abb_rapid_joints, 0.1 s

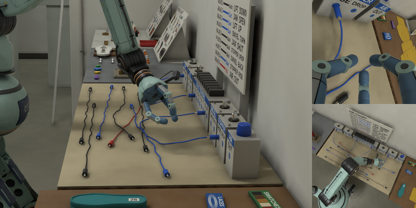R joints 14 45 108 57 -46 46, 543 -308 887, 44 -75 -50, -66 -65 38, 23, tips 0 -20 147, 17 9 146, -17 10 147. Torso joints 280. Base. Camera 401 -1763 1344, 7 96 -28, 100 -6 2
MoveAbsJ [14.4,44.8,107.8,56.7,-45.6,45.8], vmax, fine, tool0;
g_MoveTo 22.7;
Set_thumb [0.0,-19.7,146.7];
Set_index [16.5,9.1,146.1];
Set_middle [-16.9,9.6,146.9];
Set_torso [280.0];
Set_base [0.0,0.0,0.0];

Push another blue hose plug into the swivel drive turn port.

MoveAbsJ [18.1,46.6,102.4,62.7,-43.0,39.3], vmax, fine, tool0;
Set_thumb [0.0,-19.9,146.8];
Set_index [16.8,9.4,146.3];
Set_middle [-16.6,9.2,146.9];
Set_base [-0.1,0.0,0.0];
